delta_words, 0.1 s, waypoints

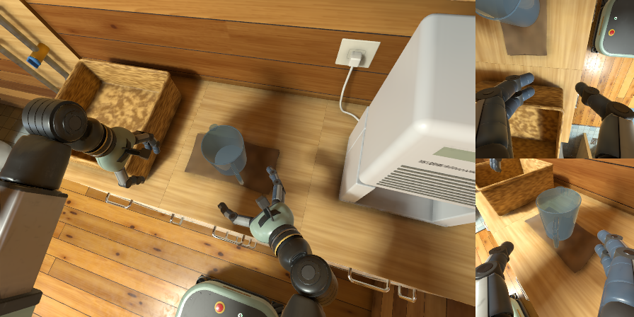R -61 561 141, -47 50 73, 84 0 54, 124, tips 0 -71 145, 12 70 147, -12 70 147. L -304 514 206, 3 100 9, -29 9 -95, 60, tips 0 39 145, 12 -38 146, -12 -38 146. Camera 705, -14 92 37, 99 15 0

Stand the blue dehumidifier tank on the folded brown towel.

done
